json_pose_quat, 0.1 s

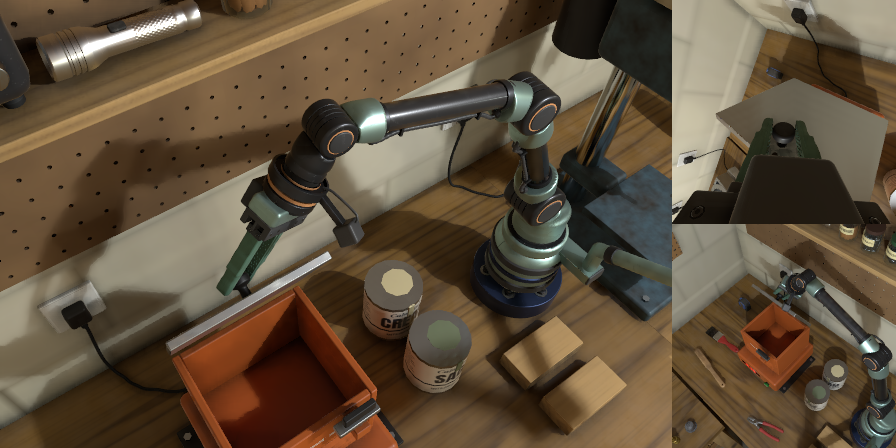R 551 -57 437, 57 -6 -82, -79 -32 -52, 28. Camera 671 335 1065, -34 -50 -80, -82 57 0
{"arm": {"position": [0.551, -0.057, 0.437], "rotation": [0.150, -0.769, 0.565, -0.257], "gripper": 0.028}}

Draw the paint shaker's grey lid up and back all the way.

{"arm": {"position": [0.551, -0.108, 0.442], "rotation": [0.154, -0.735, 0.594, -0.291], "gripper": 0.024}}
